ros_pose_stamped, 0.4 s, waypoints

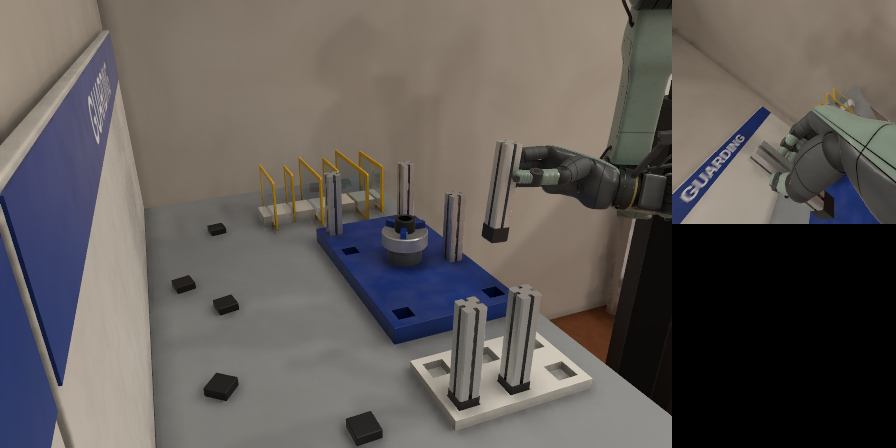R 444 150 255, 99 9 5, 9 -99 6, 24, tips 20 34 148, 27 78 150, 5 77 150, -16 76 145. Base. Camera 900 873 532, -20 -89 -41, -97 23 -4
pose: {position: {x: 0.4444, y: 0.1498, z: 0.2545}, orientation: {x: -0.688, y: -0.050, z: -0.724, w: 0.011}}
gripper: {position: 0.0243}
thumb: {thumb_x: 0.0197, thumb_y: 0.0340, thumb_z: 0.1483}
index: {index_x: 0.0270, index_y: 0.0778, index_z: 0.1498}
middle: {middle_x: 0.0049, middle_y: 0.0771, middle_z: 0.1497}
ring: {ring_x: -0.0163, ring_y: 0.0757, ring_z: 0.1452}
base: {forward: 0.0000, left: 0.0000, turn_left: 0.000}

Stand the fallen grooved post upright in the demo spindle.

pose: {position: {x: 0.4441, y: 0.1499, z: 0.1702}, orientation: {x: -0.688, y: -0.050, z: -0.724, w: 0.011}}
gripper: {position: 0.0090}
thumb: {thumb_x: 0.0217, thumb_y: 0.0560, thumb_z: 0.1413}
index: {index_x: 0.0268, index_y: 0.0637, index_z: 0.1457}
middle: {middle_x: 0.0055, middle_y: 0.0704, middle_z: 0.1468}
ring: {ring_x: -0.0161, ring_y: 0.0734, ring_z: 0.1445}
base: {forward: -0.0002, left: 0.0000, turn_left: 0.000}
